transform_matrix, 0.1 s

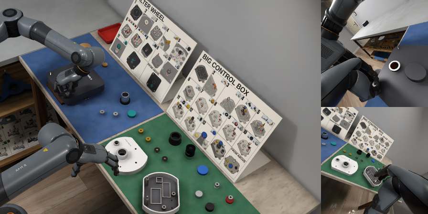R 466 -318 1073, 0 0 -100, 100 0 0, 96, tips 17 -13 122, 29 106 123, 6 107 125, -18 107 121. L 483 183 929, 0 0 -100, 98 -22 0, 12, tips 16 -33 123, 25 -62 124, 6 -60 124, -14 -43 57. Base. Camera 291 -1117 2180, 30 64 -71, 93 -35 8
right matrix: 0.000 1.000 -0.001 0.466 1.000 0.000 0.000 -0.318 0.000 -0.001 -1.000 1.073; gripper: 0.096; thumb: 0.017 -0.013 0.122; index: 0.029 0.106 0.123; middle: 0.006 0.107 0.125; ring: -0.018 0.107 0.121
left matrix: 0.220 0.976 -0.001 0.483 0.976 -0.220 0.001 0.183 0.000 -0.001 -1.000 0.929; gripper: 0.012; thumb: 0.016 -0.033 0.123; index: 0.025 -0.062 0.124; middle: 0.006 -0.060 0.124; ring: -0.014 -0.043 0.057
base: 0.000 0.000 0.000

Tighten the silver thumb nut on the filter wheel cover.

right matrix: 0.000 1.000 0.000 0.465 1.000 0.000 0.000 -0.317 0.000 0.000 -1.000 1.073
left matrix: 0.337 0.941 -0.001 0.482 0.941 -0.337 0.001 0.183 0.000 -0.002 -1.000 0.930; gripper: 0.000; thumb: 0.018 -0.044 0.119; index: 0.025 -0.056 0.122; middle: 0.006 -0.058 0.122; ring: -0.013 -0.043 0.057
